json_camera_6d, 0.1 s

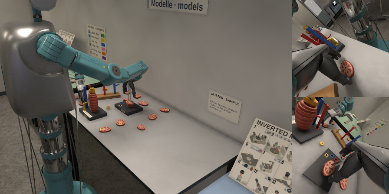R -106 -25 1594, 0 91 42, -64 -32 70, 84, tips 14 -3 125, 21 96 126, 4 96 126. L -441 18 1708, 0 92 40, -46 -35 81, 82, tips 15 2 125, 21 -95 126, 4 -95 125. Base. Camera 750, 0 -91 -41
{"right": {"position": [-0.106, -0.025, 1.594], "rotation": [-0.770, 0.270, -0.579, -0.638, -0.322, 0.699], "gripper": 0.084, "thumb": [0.014, -0.003, 0.125], "index": [0.021, 0.096, 0.126], "middle": [0.004, 0.096, 0.126]}, "left": {"position": [-0.441, 0.018, 1.708], "rotation": [-0.886, 0.189, -0.423, -0.463, -0.353, 0.813], "gripper": 0.082, "thumb": [0.015, 0.002, 0.125], "index": [0.021, -0.095, 0.126], "middle": [0.004, -0.095, 0.125]}, "base": [0.000, 0.000, 0.000]}

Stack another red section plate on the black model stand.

{"right": {"position": [-0.106, -0.027, 1.593], "rotation": [-0.770, 0.270, -0.579, -0.638, -0.322, 0.699], "gripper": 0.085, "thumb": [0.015, -0.003, 0.125], "index": [0.021, 0.096, 0.126], "middle": [0.004, 0.097, 0.126]}, "left": {"position": [-0.441, 0.018, 1.708], "rotation": [-0.886, 0.189, -0.423, -0.463, -0.353, 0.813], "gripper": 0.082, "thumb": [0.015, 0.002, 0.125], "index": [0.021, -0.095, 0.126], "middle": [0.004, -0.095, 0.125]}, "base": [0.000, 0.000, 0.000]}
